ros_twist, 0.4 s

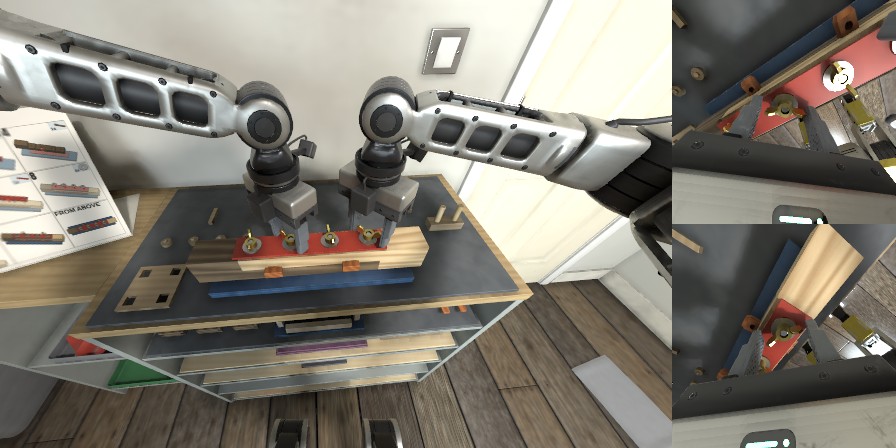R 404 -62 118, 0 0 -100, -64 -77 0, 55. L 391 84 116, 0 0 -100, -64 -77 0, 55. Base. Head 0 45. Camera 121 0 419, 71 0 -71, 0 -100 0

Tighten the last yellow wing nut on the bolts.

right_twist: {linear: {x: 0.000, y: 0.001, z: 0.001}, angular: {x: 0.00, y: 0.02, z: 2.16}}
right_gripper: {position: 0.015}
left_twist: {linear: {x: 0.002, y: 0.000, z: 0.001}, angular: {x: 0.00, y: 0.00, z: 2.16}}
left_gripper: {position: 0.015}
cmd_vel: {linear: {x: 0.000, y: 0.000}, angular: {z: 0.000}}
head: {pan: 0.00, tilt: 0.00}
